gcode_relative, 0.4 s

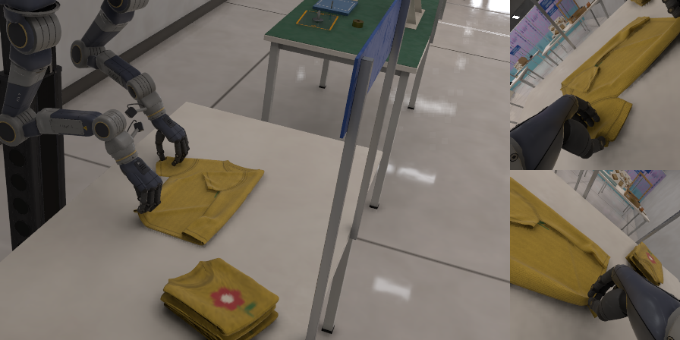R 390 -180 47, -5 0 -100, 100 0 -5, 0, tips 15 43 122, 22 55 125, 4 54 124, -13 51 122, -28 53 109. L 297 113 16, 0 0 -100, -100 0 0, 27, tips 15 -26 125, 21 -68 125, 4 -67 125, -13 -69 122, -28 -69 109. Base. Camera 1145 -1489 1051, -29 82 -50, 91 39 11

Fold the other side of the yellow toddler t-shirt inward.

T2 G91 G1 X1.8 Y-0.3 Z-0.1 A0.0 B0.0 C0.0 S0.0
T2 M100 (thumb) 2.9 -23.2 -8.1
T2 M100 (index) -1.1 12.5 -3.1
T2 M100 (middle) 1.0 6.6 -2.2
T2 M100 (ring) 0.0 7.0 0.0
T2 M100 (little) 0.9 4.3 0.0
